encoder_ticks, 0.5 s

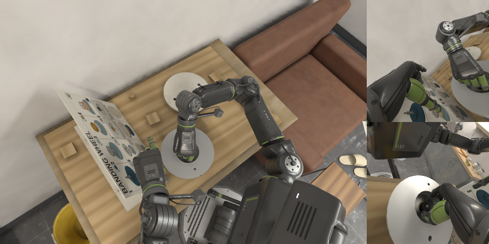R joints 95 46 -70 103 129 -90 -51, 371 -126 110, 0 0 -100, -43 90 0, 13, tips 14 28 124, 18 67 125, 6 44 65, -10 41 58, -22 41 53. L joints 115 37 -79 110 84 -53 38, 452 -24 238, 28 -33 -90, -59 68 -43, 71, tips 15 12 123, 15 -104 124, 6 -43 74, -10 -40 67, -21 -39 60. Torso joints 255. Base. Camera 339 115 904, 11 -40 -91, -90 -44 8
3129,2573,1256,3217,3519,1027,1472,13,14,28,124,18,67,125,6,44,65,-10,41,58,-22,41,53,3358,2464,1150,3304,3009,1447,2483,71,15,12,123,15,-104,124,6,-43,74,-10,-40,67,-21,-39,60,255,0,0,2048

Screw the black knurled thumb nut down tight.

3203,2694,1203,3399,3342,1228,1939,0,19,53,115,20,42,116,6,45,62,-10,42,57,-21,41,51,3358,2464,1150,3304,3009,1447,2483,71,16,12,123,15,-106,124,6,-43,74,-10,-40,67,-21,-39,60,256,0,0,2048
